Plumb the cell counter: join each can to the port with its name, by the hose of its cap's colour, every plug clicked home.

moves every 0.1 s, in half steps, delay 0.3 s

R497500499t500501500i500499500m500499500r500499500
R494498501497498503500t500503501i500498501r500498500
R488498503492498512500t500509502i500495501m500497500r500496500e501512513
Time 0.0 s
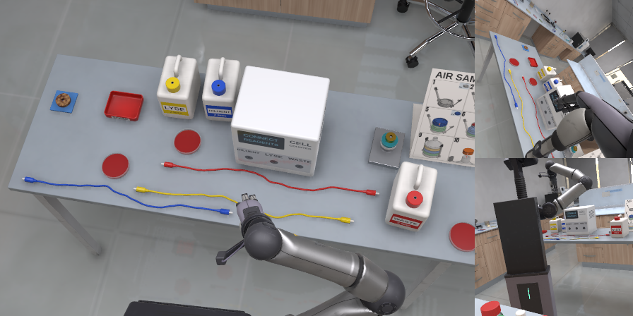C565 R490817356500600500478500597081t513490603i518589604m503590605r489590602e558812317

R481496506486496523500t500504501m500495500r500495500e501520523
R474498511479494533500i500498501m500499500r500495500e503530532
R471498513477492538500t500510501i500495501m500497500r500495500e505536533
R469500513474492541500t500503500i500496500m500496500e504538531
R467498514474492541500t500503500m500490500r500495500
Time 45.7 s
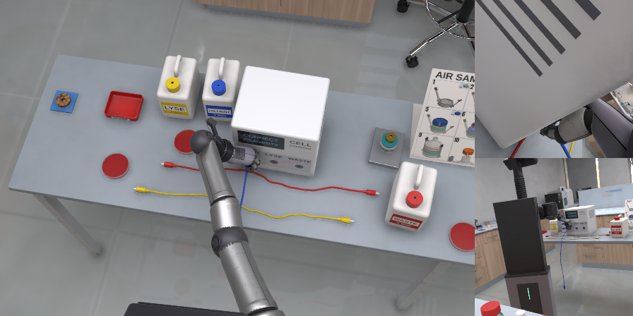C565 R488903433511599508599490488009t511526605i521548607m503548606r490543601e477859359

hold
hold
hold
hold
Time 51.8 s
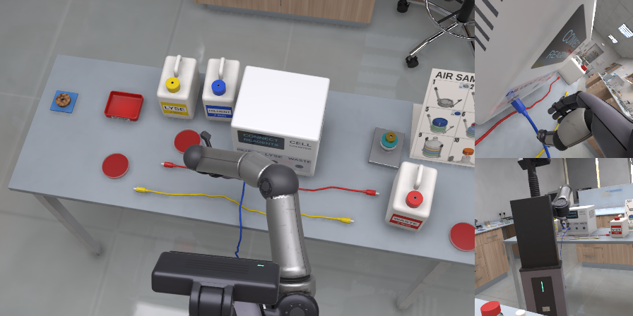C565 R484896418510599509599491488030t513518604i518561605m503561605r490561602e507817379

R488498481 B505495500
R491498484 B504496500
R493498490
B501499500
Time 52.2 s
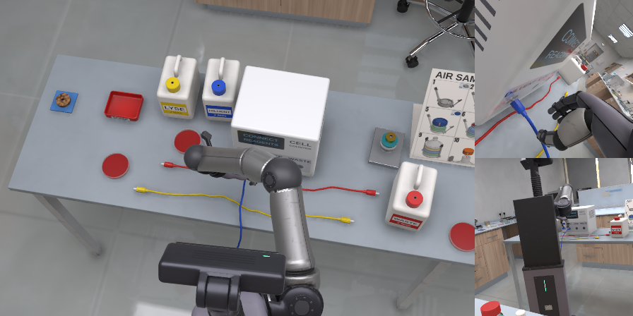C565 R485896418510599509599491488030t513518604i518561605m503561605r490561602e509816382

R496498495
hold
hold
R503504516504502498500
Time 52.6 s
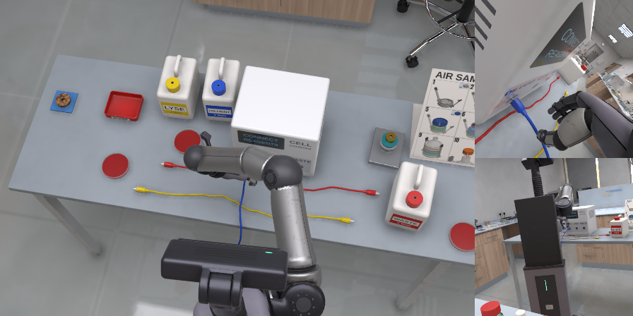C565 R484896418510599509599491488030t513518604i518561605m503561605r490561602e509815383

R506510534509506496500
R508516555514508496500
R509520561515510496500
R509524551514508496500
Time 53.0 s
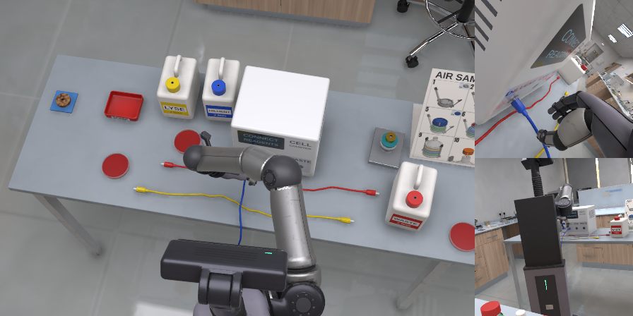C565 R484896419510599510599491487030t513518604i518561605m503561605r490561602e509815384

R508526534
R507526517506502498500
R506524508
R503516501
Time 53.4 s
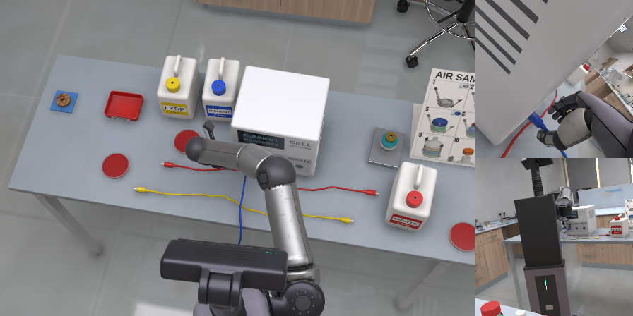C565 R486900429513598516598490481030t513518604i518561605m503561605r490561602e506821385

R500508500
hold
hold
hold
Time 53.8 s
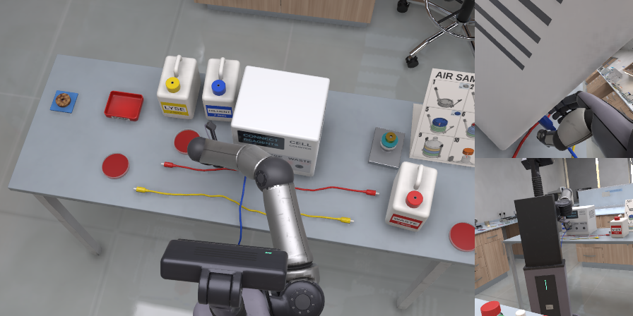C565 R487904431514597518598489481030t513518604i518561605m503561605r490561602e505824387

Rt500504500i500495500m500494500r500495500
hold
Rt500504500i500494500m500494500r500495500
Rt500504500i500494500m500494500r500495500
Rt500504500i500494500m500494500r500495500
Ri500494500m500494500r500495500
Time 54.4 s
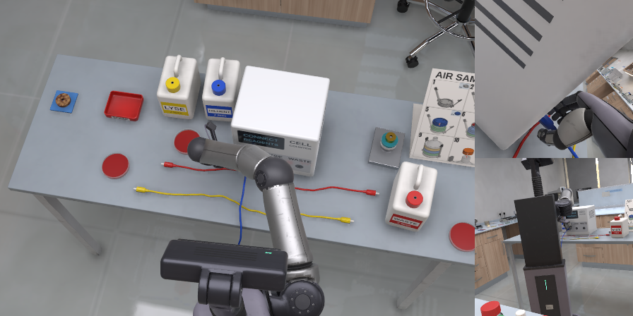C565 R487904431514597518598489481024t513520604i518557606m503557606r490557602e505824387

Rt500504500i500494500m500494500r500495500
Rt500504500i500494500m500494500r500495500
Rt500503499i500497499m500498499r500492500
Rt501512497i499493497m501497498
